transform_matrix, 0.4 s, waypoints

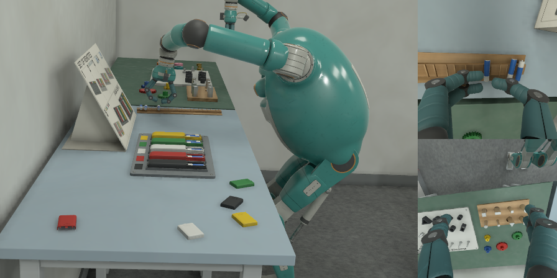R 283 -421 230, 0 0 -100, 0 100 0, 126, tips 0 -75 146, 12 74 147, -12 74 147. L 547 -6 36, 14 2 -99, 98 13 14, 12, tips 0 15 130, 12 -14 131, -12 -14 131. Base. Camera 347 2093 537, 0 -96 -29, -100 -2 6
right matrix: -1.000 -0.001 0.001 0.283 -0.001 1.000 -0.001 -0.421 -0.001 -0.001 -1.000 0.230; gripper: 0.126; thumb: 0.000 -0.075 0.146; index: 0.012 0.074 0.147; middle: -0.012 0.074 0.147
left matrix: -0.132 0.982 0.137 0.547 0.991 0.130 0.021 -0.006 0.003 0.138 -0.990 0.036; gripper: 0.012; thumb: 0.000 0.015 0.130; index: 0.012 -0.014 0.131; middle: -0.012 -0.014 0.131
base: 0.000 0.000 0.000

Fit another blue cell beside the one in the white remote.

left matrix: -0.137 0.981 0.139 0.546 0.991 0.136 0.017 -0.003 -0.002 0.140 -0.990 0.015; gripper: 0.013; thumb: 0.000 0.016 0.130; middle: -0.012 -0.014 0.130
